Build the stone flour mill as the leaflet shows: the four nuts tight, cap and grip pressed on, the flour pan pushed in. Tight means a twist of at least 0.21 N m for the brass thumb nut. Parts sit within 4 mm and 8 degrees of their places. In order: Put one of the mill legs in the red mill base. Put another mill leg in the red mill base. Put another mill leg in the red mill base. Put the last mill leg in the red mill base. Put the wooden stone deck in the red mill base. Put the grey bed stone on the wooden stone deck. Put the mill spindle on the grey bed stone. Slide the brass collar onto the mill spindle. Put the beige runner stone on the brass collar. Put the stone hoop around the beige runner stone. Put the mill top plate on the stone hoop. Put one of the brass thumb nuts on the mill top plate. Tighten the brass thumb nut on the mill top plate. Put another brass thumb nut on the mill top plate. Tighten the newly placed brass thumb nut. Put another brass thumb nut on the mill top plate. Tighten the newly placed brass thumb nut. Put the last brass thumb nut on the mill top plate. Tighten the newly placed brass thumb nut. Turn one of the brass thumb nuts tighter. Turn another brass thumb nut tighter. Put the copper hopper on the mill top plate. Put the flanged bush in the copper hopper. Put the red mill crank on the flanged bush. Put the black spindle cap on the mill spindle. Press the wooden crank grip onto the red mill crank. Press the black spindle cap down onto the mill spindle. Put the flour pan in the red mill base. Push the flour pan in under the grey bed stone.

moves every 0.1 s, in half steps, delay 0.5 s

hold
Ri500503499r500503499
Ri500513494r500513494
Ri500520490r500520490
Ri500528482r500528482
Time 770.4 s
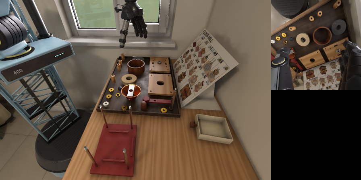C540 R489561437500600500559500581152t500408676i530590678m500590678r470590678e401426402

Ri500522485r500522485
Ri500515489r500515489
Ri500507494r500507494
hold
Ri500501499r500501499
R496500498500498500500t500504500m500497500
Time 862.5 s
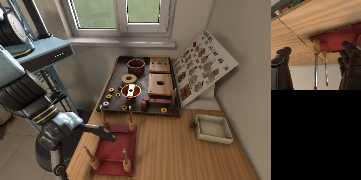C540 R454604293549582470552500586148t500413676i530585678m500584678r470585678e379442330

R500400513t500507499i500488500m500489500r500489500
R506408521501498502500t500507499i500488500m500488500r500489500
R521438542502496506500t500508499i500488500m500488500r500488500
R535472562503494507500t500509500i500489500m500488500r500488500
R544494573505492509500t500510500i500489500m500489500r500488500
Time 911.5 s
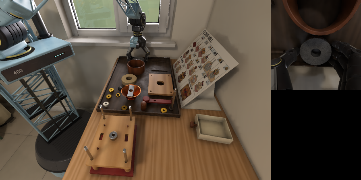C540 R498615476500600500401500511094t500439676i530555678m500557678r470552678e450470402

Ri500495500
Rt500506500i500498500m500498500r500497500
Rt500518499i500492499m500491500r500491499
Rt500529497i500486498m500485500r500485499
Rt500532495i500483497m500484499r500484497
Rt500532495i500482497m500483499r500482498
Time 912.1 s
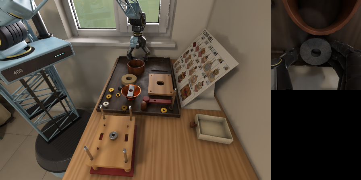C540 R498615476500600500401500511094t500441676i530547678m500558678r470549678e450470402

R498492501m500483499
R498486501
R500482500
R500482497
R500480497
R499482498
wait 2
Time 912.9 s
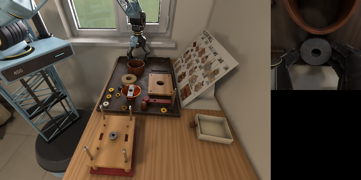C540 R498614476500600500401500511090t500443676i530546678m500556678r470547678e450470402

hold
R500496500
hold
hold
hold
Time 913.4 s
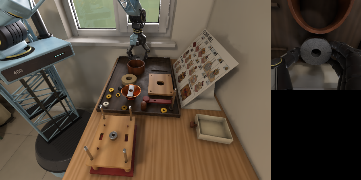C540 R498610476500600500401500511090t500443676i530546678m500556678r470547678e448468401

R499488498
R499474498
R496450498
R495434497
R491426476500506500500
R490430449500514500500
R488440425500520500500
R491448412500522500500
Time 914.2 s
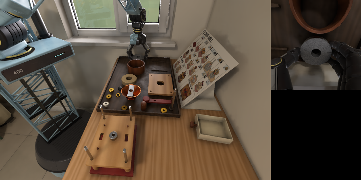C540 R498608476500600500401500511090t500443676i530546678m500556678r470547678e448466401

R490454408500524500500
R485456409500526500500e449458446
R482460409498526501500e450462451
R484464407500528503500e447462458
R487472405500528503500e448466462
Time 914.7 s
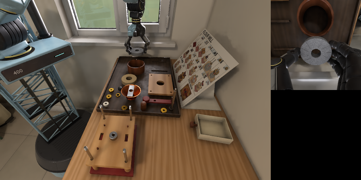C540 R496592467501600500402501519090t500443676i530546678m500556678r470547678e438454394

R487480402500528500500
R489486401500530500500
R486488403498530501500
R486486403498530501500
R485484402500530500500
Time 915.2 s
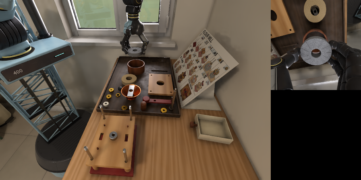C540 R492582443501600500409501541090t500443676i530546678m500556678r470547678e424443381

R485484399500530500500
R485484402498528501500
R484486405498528501500
R486486403500530500500
R485488399500530500500
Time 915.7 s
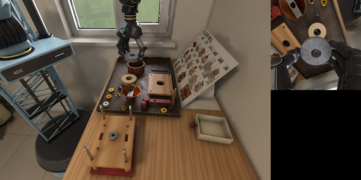C540 R489578419501600500423500564090t500443676i530546678m500556678r470547678e411436372

R488488399498530501500
R487486402498528501500
R489482401498530501500
R488480399500530500500
R486482400500528500500
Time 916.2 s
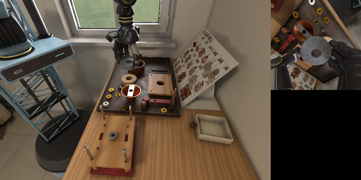C540 R485575393501600500442500582089t500443676i530546678m500556678r470547678e400431366

R485484402500526500500
R486486400498526501500
R483490400497524500500
R480496403499522498500
R480498406500520500500
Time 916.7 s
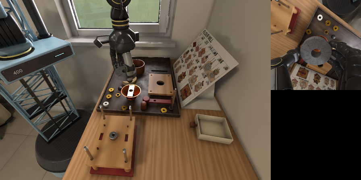C540 R482571368500600500466500594089t500443676i530546678m500556678r470547678e392429361

R480500406498518501500
R483500406498516501500
R485500406499516498500
R484506407499516498500
R485520415500514500500
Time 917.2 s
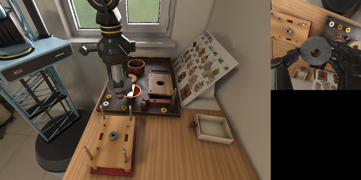C540 R478569342500600500488500599089t500443676i530546678m500556678r470547678e387429355

R487548443498508501500
R493574469497504500500
R499584493
R503574500
R504554502500500500500
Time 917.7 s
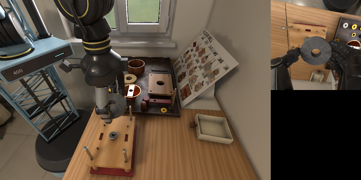C540 R473570318501600500503500600089t500443676i530546678m500556678r470547678e384433347

R504532502
R503512503
R500502503
hold
hold
